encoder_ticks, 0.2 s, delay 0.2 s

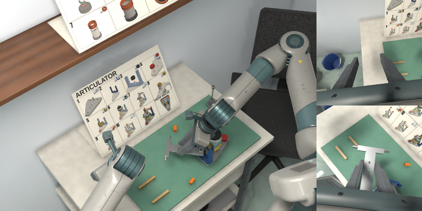R joints 112 53 -114 138 -112 62 64, 531 -191 165, 42 22 -88, 46 -89 0, 30. L joints 93 34 -62 120 -106 103 66, 616 117 343, 55 -12 -83, -22 -98 0, 60. Torso joints 711. Camera 38 586 1522, 39 -51 -77, -81 -59 -2
3326,2655,752,3615,779,2748,2771,30,3109,2432,1342,3410,839,3221,2804,60,711

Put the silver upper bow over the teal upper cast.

3376,2817,716,3573,973,2670,2292,17,3109,2432,1342,3409,839,3221,2804,60,711
